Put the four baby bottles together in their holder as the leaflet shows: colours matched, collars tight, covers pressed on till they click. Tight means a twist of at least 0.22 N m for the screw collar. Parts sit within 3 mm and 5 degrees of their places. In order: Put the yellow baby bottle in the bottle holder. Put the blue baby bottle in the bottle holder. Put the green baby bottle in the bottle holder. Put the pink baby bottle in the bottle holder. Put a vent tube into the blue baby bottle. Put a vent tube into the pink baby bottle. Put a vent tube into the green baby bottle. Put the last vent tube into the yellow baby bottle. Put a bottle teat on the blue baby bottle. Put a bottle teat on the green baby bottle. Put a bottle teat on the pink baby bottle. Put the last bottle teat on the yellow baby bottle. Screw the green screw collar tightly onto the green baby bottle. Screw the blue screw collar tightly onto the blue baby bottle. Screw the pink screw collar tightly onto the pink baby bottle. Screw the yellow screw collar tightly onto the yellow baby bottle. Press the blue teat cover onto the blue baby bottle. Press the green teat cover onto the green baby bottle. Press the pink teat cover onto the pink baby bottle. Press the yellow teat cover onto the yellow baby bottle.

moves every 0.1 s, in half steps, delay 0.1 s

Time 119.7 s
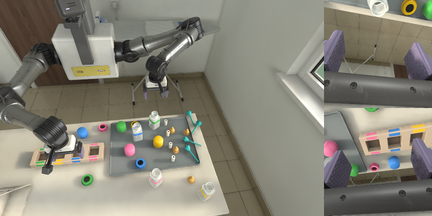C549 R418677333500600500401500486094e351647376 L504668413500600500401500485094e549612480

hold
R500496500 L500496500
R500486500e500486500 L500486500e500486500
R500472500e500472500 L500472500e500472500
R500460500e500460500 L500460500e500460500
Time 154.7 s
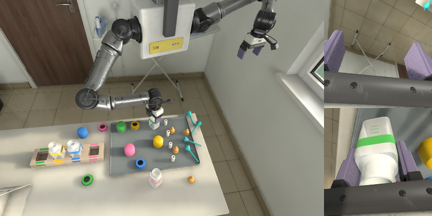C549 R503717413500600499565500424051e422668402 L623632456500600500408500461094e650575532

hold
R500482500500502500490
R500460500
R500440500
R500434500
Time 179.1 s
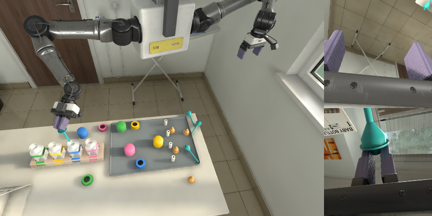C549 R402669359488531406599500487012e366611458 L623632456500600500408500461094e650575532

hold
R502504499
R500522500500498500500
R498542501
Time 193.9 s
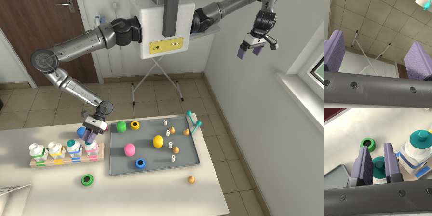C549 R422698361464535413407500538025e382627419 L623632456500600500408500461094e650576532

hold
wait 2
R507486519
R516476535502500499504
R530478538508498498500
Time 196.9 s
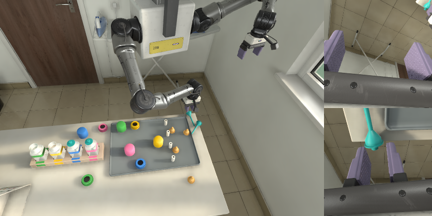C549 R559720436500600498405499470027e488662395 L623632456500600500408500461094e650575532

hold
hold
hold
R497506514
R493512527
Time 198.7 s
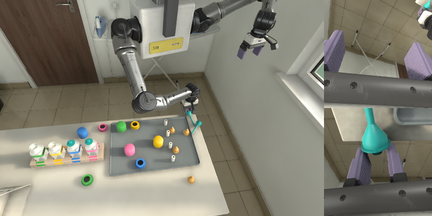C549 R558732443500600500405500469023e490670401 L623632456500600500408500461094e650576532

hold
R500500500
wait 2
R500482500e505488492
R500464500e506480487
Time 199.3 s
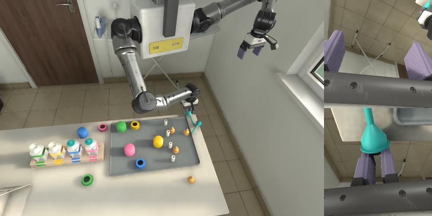C549 R558732443500600500405500469013e489670401 L623632456500600500408500461094e650576532

R502448499e507474484
R503444501
R501456502
R500474500
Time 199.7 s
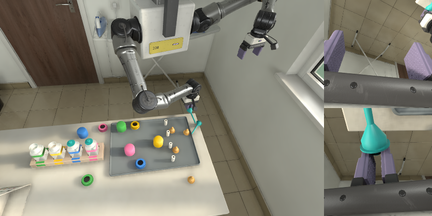C549 R558723443500600500405500469013e491666398 L623632456500600500408500461094e650576532

R500488500
R500496500
hold
hold
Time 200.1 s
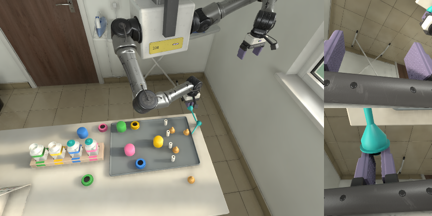C549 R558719443500600500405500469013e491664398 L623632456500600500408500461094e650576532

R500492500
R500484500
R500484500
hold
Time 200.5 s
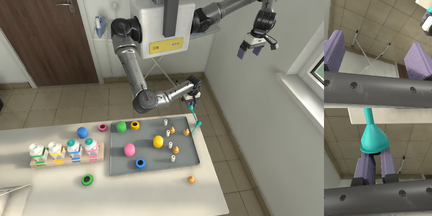C549 R558717443500600500405500469013e491664397 L623632456500600500408500461094e650576532

hold
hold
B500500504
B500500514
B500500530
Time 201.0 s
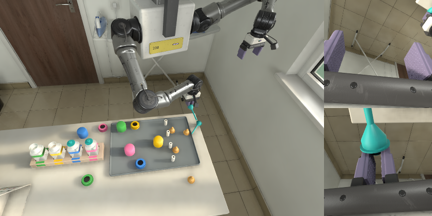C549 R559717444500600500405500468013e491663397 L624632457500600500408500460094e650576533

B500500546
B500500559
B500500568
B500500573
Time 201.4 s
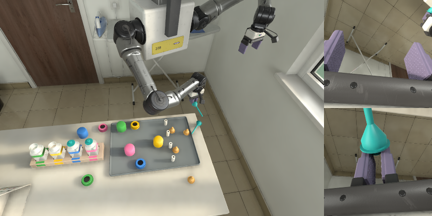C549 R567717451500600500411500455013e504663396 L629632473500600500415500448094e646576549

B500500575
B500500573
B500500567
B500500557
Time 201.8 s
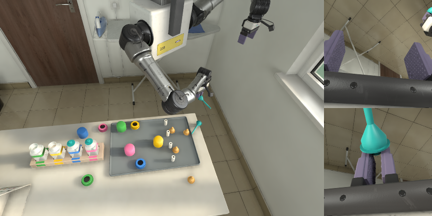C549 R577717465500600500422500437013e527663397 L633632499500600500428500431094e633576577

B500500545
B500500529
B500500513
hold
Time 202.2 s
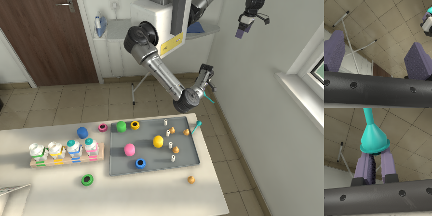C549 R581717473500600500430500429013e541663401 L633632514500600500436500423094e622576593

hold
hold
hold
R500480500
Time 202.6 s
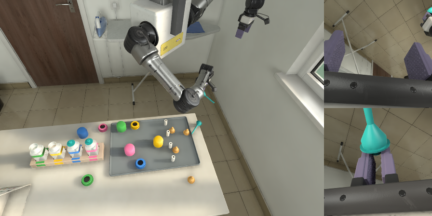C549 R580717473500600500430500429013e542663401 L632632513500600500436500423094e621576594

R500464500
R502470499
R500488500
hold
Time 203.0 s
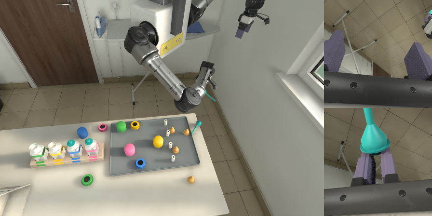C549 R581712473500600500430500429013e543661400 L633632513500600500436500423094e621576594

hold
R500502500
R500512500e500508500 L500510500e500510500
R500528500e500526500 L500526500e500528500
R500542500e500542500 L500544500e500542500
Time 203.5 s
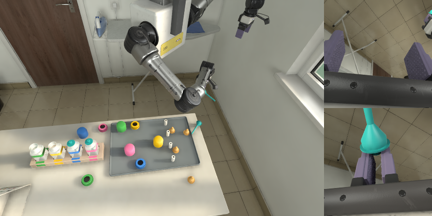C549 R581712473500600500430500429013e543662400 L633632513500600500436500423094e621576594

R498550501e498548501 L500552500e500548500
R498552501e498548501 L500552500e502546499
R500546500e500544500 L500546500e500544500
R500532500e503538498 L500532500e497540502
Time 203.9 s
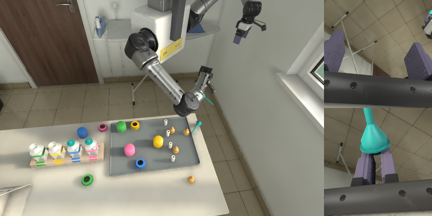C549 R580722473500600500430500429013e542671400 L633642513500600500436500423094e622585594

hold
hold
hold
hold
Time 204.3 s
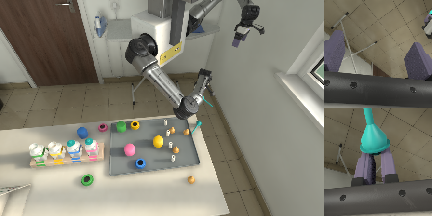C549 R580726473500600500430500429013e543676400 L633646513500600500436500423094e621590594

hold
R500488500
R500470500
R500450500 L500500500
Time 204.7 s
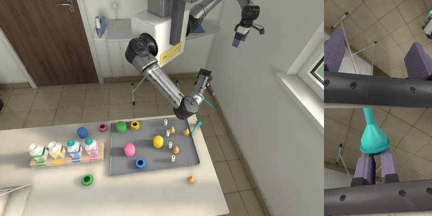C549 R580726473500600500430500429013e543675400 L633646513500600500436500423094e621590594

R500442500
R500444500
R500454500
R500474500
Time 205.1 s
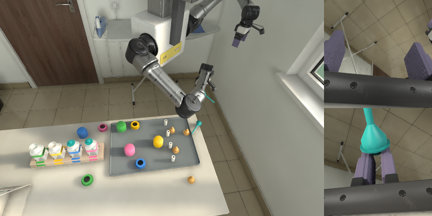C549 R580715473500600500430500429013e545671399 L633646513500600500436500423094e621590594

hold
R500500500
hold
R500498500
R500486500
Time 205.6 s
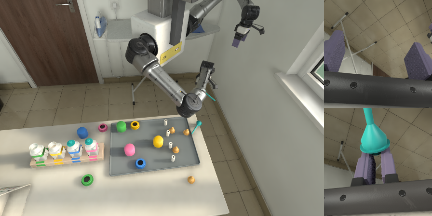C549 R580711473500600500430500429013e546669399 L632646513500600500436500423094e621590594

R500472500
R500454500
R500442500e514466496
R502444499
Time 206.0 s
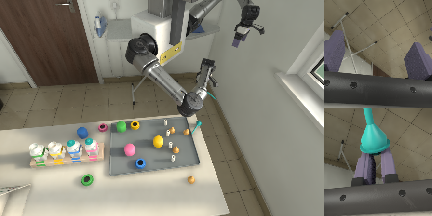C549 R580706473500600500430500429013e547667398 L632646513500600500436500423094e621590594

R502454499
R500474500
hold
hold
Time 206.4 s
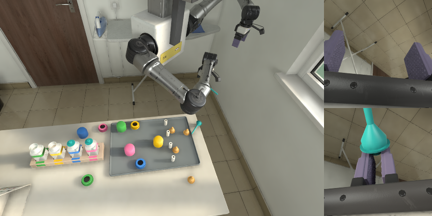C549 R581696473500600500430500429013e549661398 L633646513500600500436500423094e621590594

hold
R493496481500502500500
R484496458500506500500e476476461
R469506430500510500500e454468435
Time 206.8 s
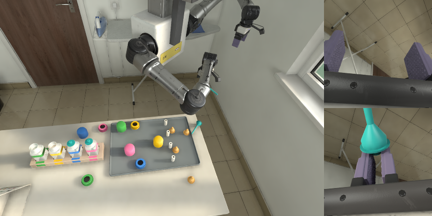C549 R580696470500600501429500429013e548661397 L633646514500600500436500423094e621590594

R460522410500512500500e429480421
R452534393500512500500
R450540386500512500500
R448540382500512500500
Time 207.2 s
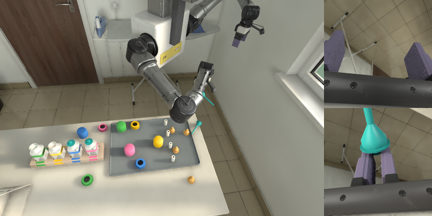C549 R571701451500600501424501436013e535658381 L633646514500600500436500423094e621590594

R446540383499512503500
R445540386498512501500
R445538386500512500500
R443540387500514500500
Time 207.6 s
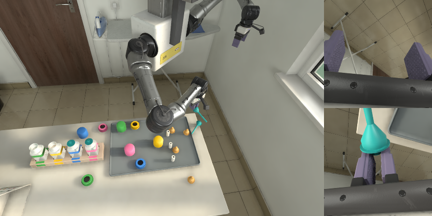C549 R561709427500600500418501442013e509659368 L633646513500600500436500423094e621590594

R442540388500514500500
R439542392498512501500
R440544396498512501500
R443546406500512500500
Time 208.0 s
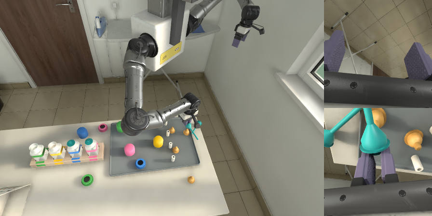C549 R548718404500600501413500450013e482657362 L632646513500600500436500423094e621590594

R451544420500510500500
R468540447500508500500
R484534474499506498500
R496530493
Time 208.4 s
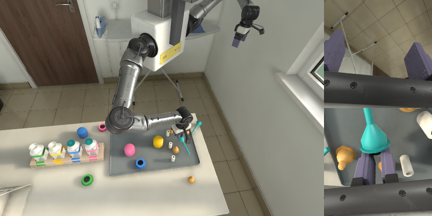C549 R540726389500600501410500456013e467656363 L632646513500600500436500423094e621590594

R499526498
R500516500
hold
hold
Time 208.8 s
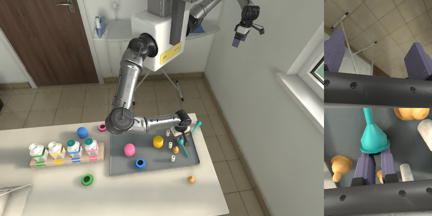C549 R539731389501600500410501457013e466658363 L632646513500600500436500423094e621590594

R502500499500500500516
hold
hold
hold
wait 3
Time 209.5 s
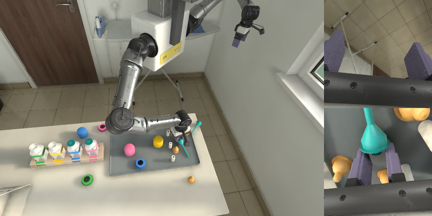C549 R540731389501600500410501457028e466658363 L633646513500600500436500423094e621590594

hold
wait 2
R501484502
R502466499497500499500
R506454487485496495500e496476493
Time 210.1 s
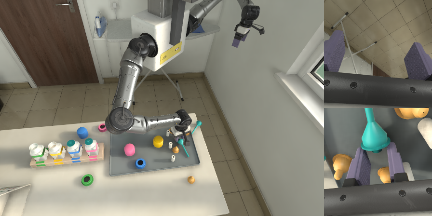C549 R540729389501600500410501457029e466657363 L633646514500600500436500423094e621590594

R509456476475494489500e494476494
R508468472474494488500
R506482475480496491500
R504494484488498496500
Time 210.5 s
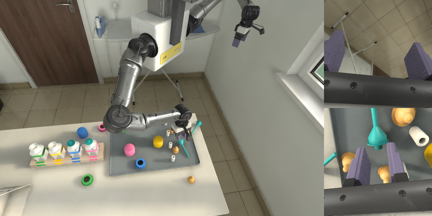C549 R541721384508599485411500454029e465653362 L633646513500600500436500423094e621590594

hold
hold
hold
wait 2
R496510512
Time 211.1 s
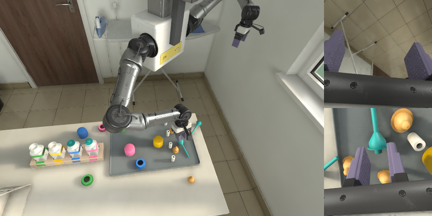C549 R542720383509598482412499453029e464653362 L632646513500600500436500423094e621590594

R490520522500502500500
R488528531502504499500
R490530530500504500500
R494532520500502500500
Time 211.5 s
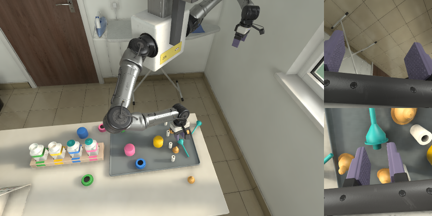C549 R540725387509598482411500455029e464655363 L632646514500600500436500423094e621590594

R500532507
R502528499
R501520497
R501510497
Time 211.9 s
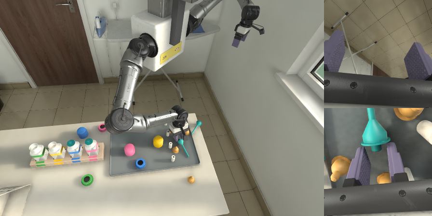C549 R540731389509598482410500455029e466659364 L633646513500600500436500423094e621590594

R500504500
hold
R500500500500500500479
hold
hold
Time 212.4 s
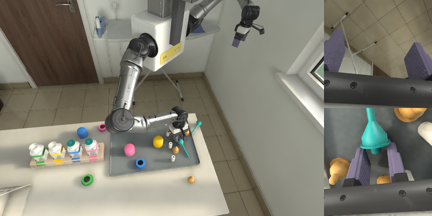C549 R540732389509598482411500455029e466659364 L633646513500600500436500423094e621590594

hold
hold
hold
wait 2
R500486500
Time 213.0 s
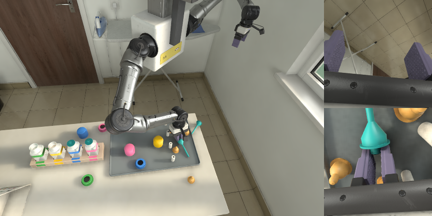C549 R540732389509598482410500455013e466659364 L633646513500600500436500423094e621590594

R500470500
R502452499
R502444499e496472493
R501454497e496474493
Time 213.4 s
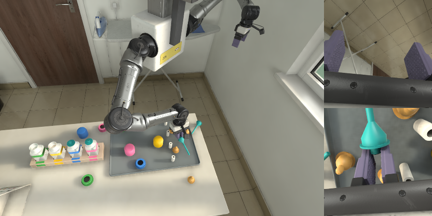C549 R540725389509598482411500455013e465657363 L632646513500600500436500423094e621590594

R499474498
R500490500
hold
hold
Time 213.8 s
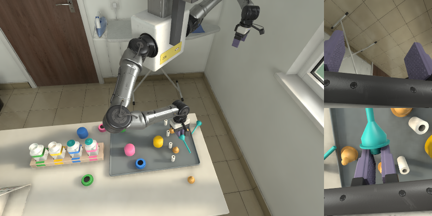C549 R540719388509598482410500455013e464654362 L632646514500600500436500423094e621590594

R500500500
R497496499
R489480497505498501500
R478458490510494505500
R446444472518490510500
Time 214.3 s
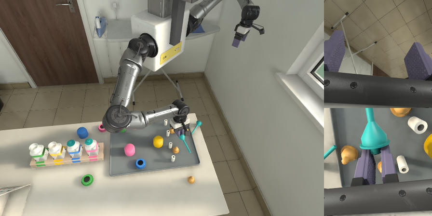C549 R539718388509598483411500455013e463653362 L633646514500600500436500423094e621590594

R415440456522486513500
R388450446525486515500
R376460446525486515500
R374468450524486516500
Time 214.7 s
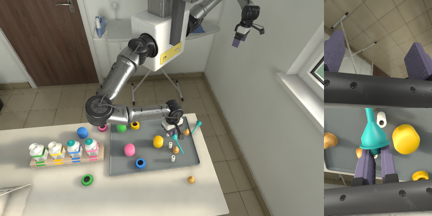C549 R523706380501600498415500447013e445642366 L632646513500600500436500423094e621590594

R373468455522486517500
R370466462522486517500
R366464468522486517500
R364464472523486519500
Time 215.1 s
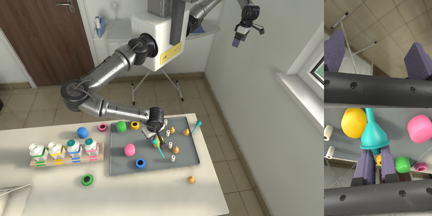C549 R497699371490598514421500439013e423633377 L633646513500600500436500423094e621590594

R362464476521486520500e439474558
R362462481520484521500e443478560
R361462486520484521500e449478559
R362462488521486523500
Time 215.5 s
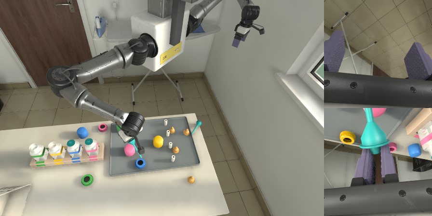C549 R469692366476593527427501431013e410626389 L633646513500600500436500423094e621591594

R360462489519486524500
R359464491519486524500e476436545
R357462495518484522500e491410538
R358462493516484523500e505402527
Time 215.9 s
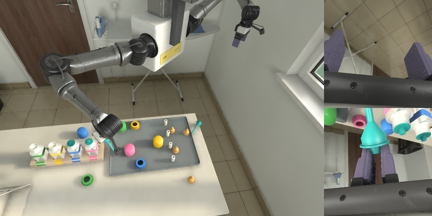C549 R440684363460584536434501424013e402618400 L633646513500600500436500423094e621590594

R359462491514484524500e514414520
R361462490516486526500e515430514
R361462490516486526500e513448513
R361464490514484524500e507466512
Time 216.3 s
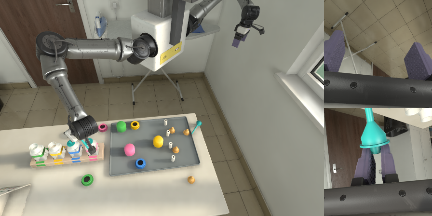C549 R411676362443572540443501418013e403600405 L633646513500600500436500423094e621590594

R361466490514484524500e505478509
R358470490514484527500
R357474488513484529500
R366484487513482529500
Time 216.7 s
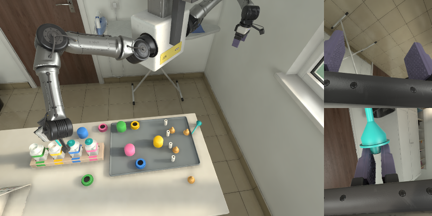C549 R382669360429557541451501413013e405595407 L632646514500600500436500423094e621590594

R383498489512482528500
R420514492511486522500
R459524494507490515500
R488520496
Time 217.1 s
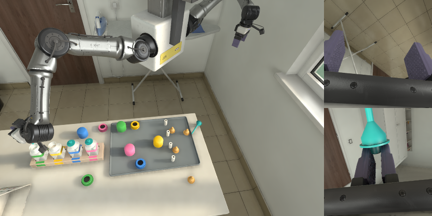C549 R359667358416540537460500408013e407596403 L632646513500600500436500423094e621590594

hold
hold
hold
R500520500
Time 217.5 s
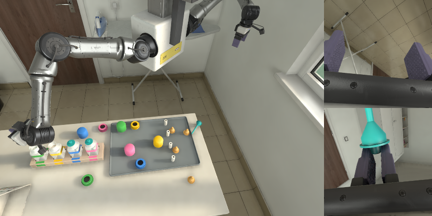C549 R357670357414537535462500407013e407598401 L633646513500600500436500423094e621590594

R500544500501500502500
R502568499
R502580499
R502582499
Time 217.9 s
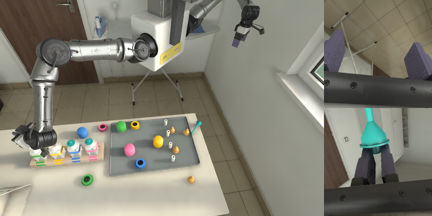C549 R357678357414536535462500407013e408603398 L632646513500600500436500423094e621590594

R500574500
R500558500
R500546500
R500534500
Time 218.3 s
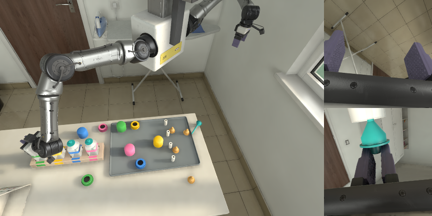C549 R357693357414536535462500407013e410613391 L633646513500600500436500423094e621590594

R502526499
R500514500
hold
hold
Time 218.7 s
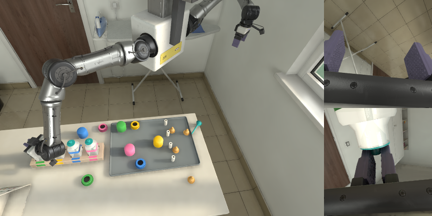C549 R357699357414536535462500407013e411617389 L633646513500600500436500423094e621590594

hold
R500500500500500500515
R500500500500500500514
hold
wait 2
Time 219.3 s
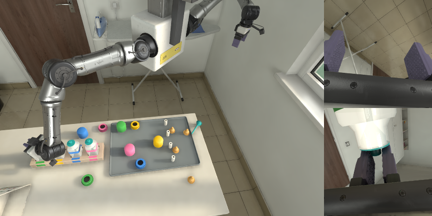C549 R357699357414536535462500407020e411617389 L633646513500600500436500423094e621590594

hold
hold
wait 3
R516484492e494492509
R536468485499498498504e490478518
